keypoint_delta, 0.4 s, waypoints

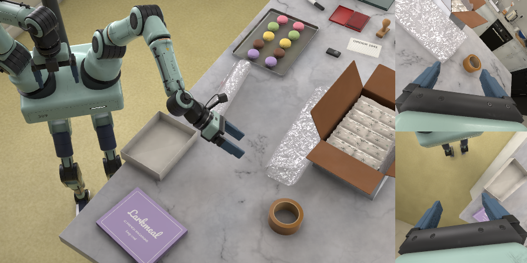R -412 1157 1090, 0 100 0, 98 0 20, 94. L 129 1302 959, 80 54 -28, -7 -38 -92, 94. Camera 2392, 0 79 61, 100 0 0

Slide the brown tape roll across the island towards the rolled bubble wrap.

R500500500 L562564468441485448541440430
